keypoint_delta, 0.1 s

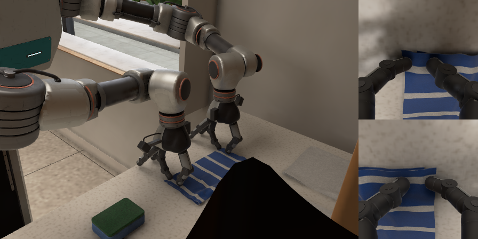R 12 517 673, 7 99 -7, -72 10 68, 16, tips 0 -19 145, 23 103 129, 0 15 145, -23 100 132. L 153 518 825, 8 99 -7, 72 -10 -68, 15, tips 0 18 145, 23 -101 131, 0 -15 145, -23 -103 129. Base. Camera 535, 2 47 88, 100 -5 0

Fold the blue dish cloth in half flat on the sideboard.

R505504496502500496496500502t500500500i500500500m500504502r500504497 L507506494505499496496501505t500500500i500498498m500494504r500500500 B500500500
